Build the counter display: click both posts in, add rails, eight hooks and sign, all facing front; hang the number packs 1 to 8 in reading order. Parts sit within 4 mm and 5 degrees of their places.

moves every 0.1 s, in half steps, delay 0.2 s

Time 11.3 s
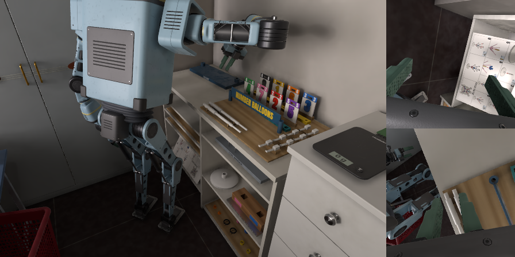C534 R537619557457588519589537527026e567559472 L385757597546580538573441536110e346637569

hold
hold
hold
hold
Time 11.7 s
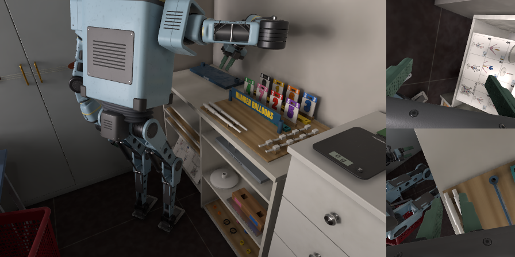C534 R537619557457588519589537527026e567559472 L385757597546580538573441536110e346637569

hold
hold
R503508490504498501500
R507516479508496499500
R511526465512496500500
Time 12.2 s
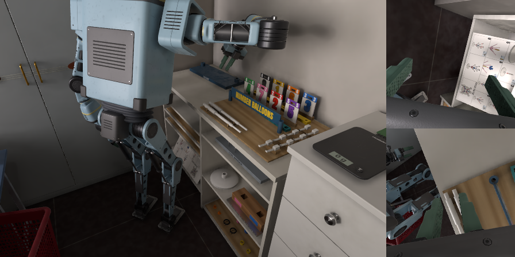C534 R537620557457588519589537528026e566559471 L385757597546580538573441536110e346637569

R513534455516494500500
R515542442519492497500
R517548432521490495500
R512554423524490491500
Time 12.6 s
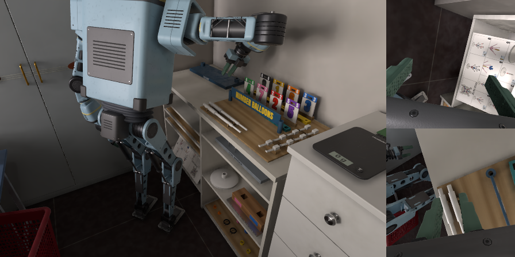C534 R540627547457586528588532536026e560552461 L385757597546580538573441536110e346637569

R506560418524494488500e449472452
R497562417523496483500e448480454
R490562420519496483500e454490459
R487560429517496482500
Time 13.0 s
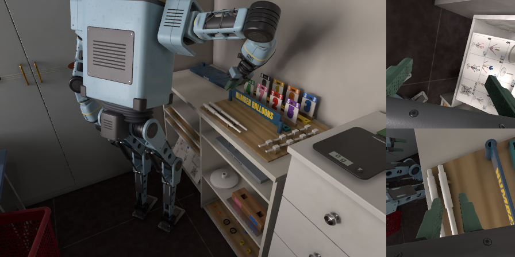C534 R542638532461583539588520544026e552546453 L385757597546580538573441536110e346637569

R486558443515498484500
R487554464510498489500
R488548484505498493500
R488538502
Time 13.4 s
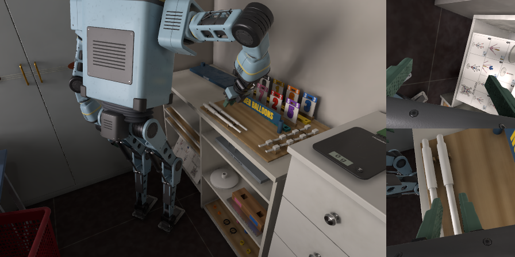C534 R539653518471582550588502547026e543548444 L385757597546580538573441535110e347637569

R491528509500500498500
R495514507
hold
R500500500
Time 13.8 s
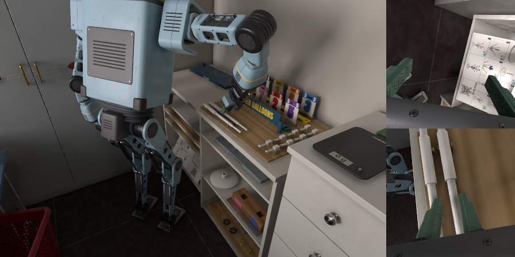C534 R537659519473582551588500547026e546551447 L385757597546580538573441536110e347637569

hold
R500502502
R499506508
R498510514502502500500
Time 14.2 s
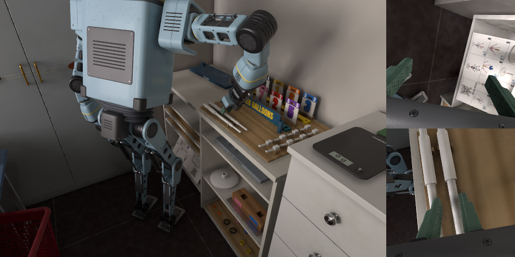C534 R537659519473582550588500547026e547552447 L385757597546580538573441536110e347637569

R498514516
R498516514
R497514510
R497512508
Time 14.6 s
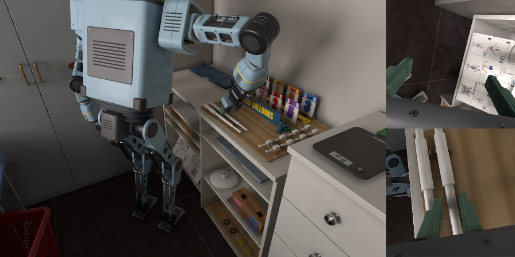C534 R536662522473581551589500546026e550554449 L385757597546580538573441536110e347637569

R497510506
R497508506
R499506504
R500502502
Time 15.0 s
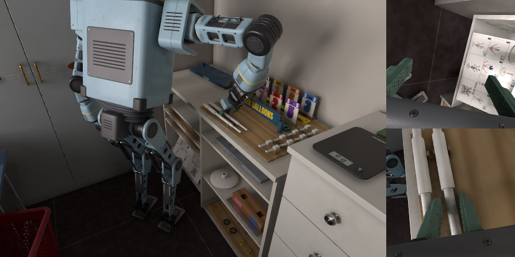C534 R536665523473582551589500546026e553556453 L385757597546580538573441536110e347637569

hold
hold
R500500500500500500474
hold
hold
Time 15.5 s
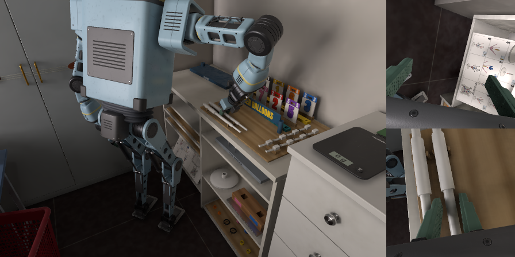C534 R536665524473582551589500546026e554556454 L385757597546580538573441536110e347637569

hold
hold
R500494500
R500488500
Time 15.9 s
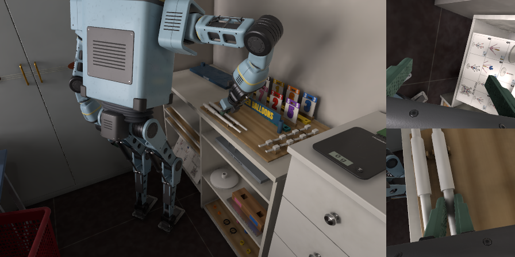C534 R536665524473582551589500546013e554556454 L385757597546580538573441536110e347637569

R500486500
R500484500
R500478500
R500474500
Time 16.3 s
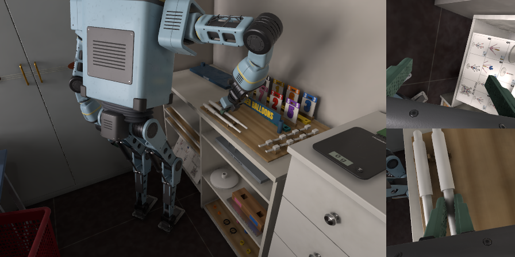C534 R536663524474582551589500546013e553554453 L385757597546580538573441536110e347637569

R500474500
R500478500
R500488502
hold
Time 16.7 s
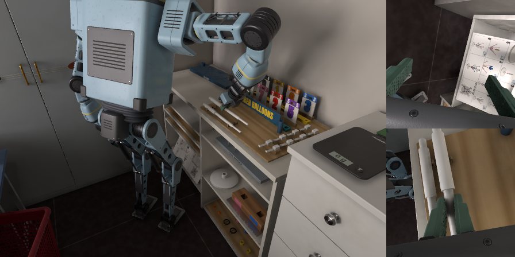C534 R536657524473582551589500546013e551551451 L385757597546580538573441536110e347637569

hold
hold
R507494509501498496500
R515488519503494494500
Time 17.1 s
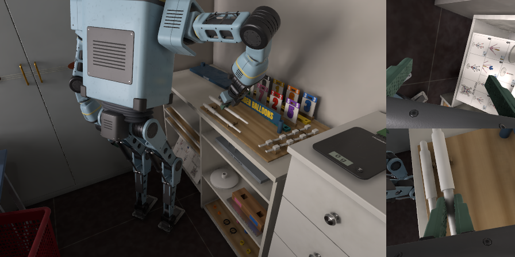C534 R536656524473582551589500546013e550550450 L385757597546580538573441536110e347637569

R524482530503488492500
R530476541504484488500
R534472554502482484500
R537466562503480480500
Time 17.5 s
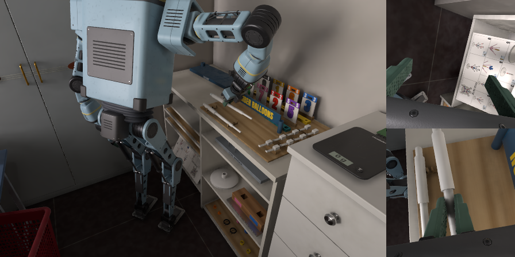C534 R540653529474582551585494552013e551549451 L385757597546580538573441536110e347637569

R535462572505476479500
R535462578506474477500
R530462581506474475500
R522462582506474475500
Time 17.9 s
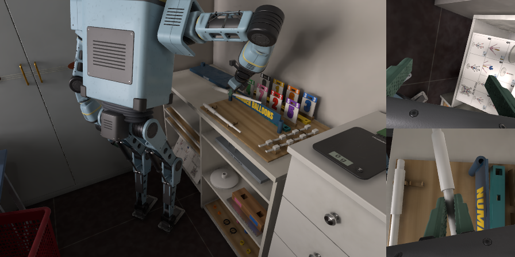C534 R547645543478584549573481565013e556550456 L385757597546580538573441536110e347637569

R513464585504474474500
R507464588504476474500
R499466589504476474500
R490466590504476474500
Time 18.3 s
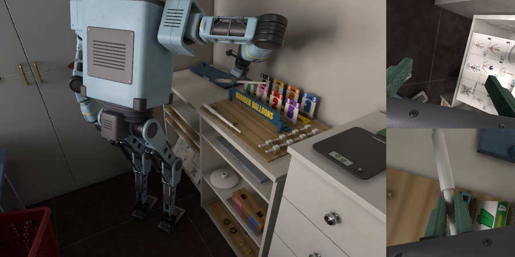C534 R551637561485587548553466578013e563556464 L385757597546580538573441536110e347637569

R480468592502478472500
R474470593502478472500
R471470595502476472500
R471470595504476472500e520534610
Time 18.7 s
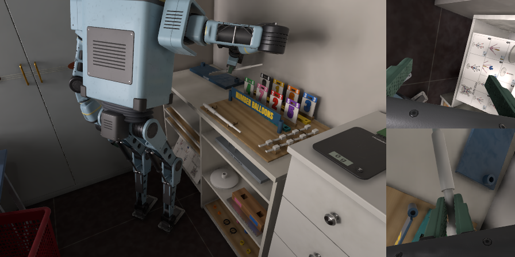C534 R548630581495588547530456585013e571566480 L385757597546580538573441536110e347637569

R471470595504478472500e513524611
R472468593504478472500
R473468595504478472500
R475468595504476472500
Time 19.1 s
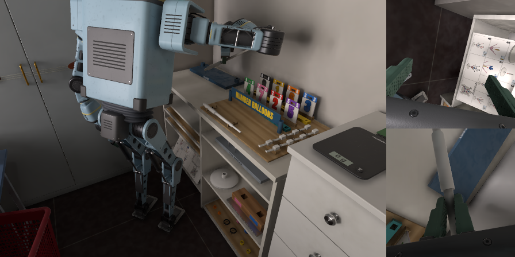C534 R541623605506587550502450587013e575575510 L385757597546580538573441536110e346637569

R477468596504476472500
R478468594506476473500
R478470592506476473500
R482472590506476473500
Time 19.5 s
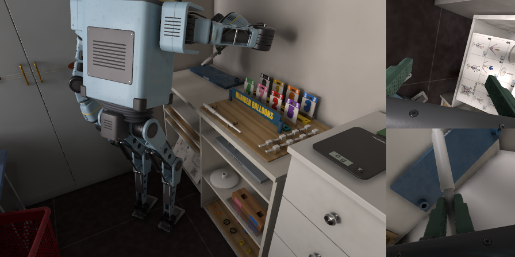C534 R537617623513584553479450584013e573576528 L385757597546580538573441536110e346637569

R482476590506476473500e470482574
R480484588504476474500
R481490586504476474500
R479496584504476472500
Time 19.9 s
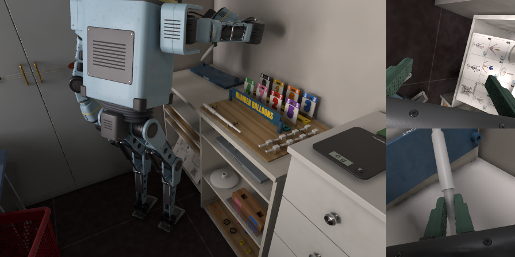C534 R532611646520578560451455575013e565573550 L385757597546580538573441535110e347637569

R479498582504476472500
R479500582504476472500
R482506580504476472500
R480508578504476474500
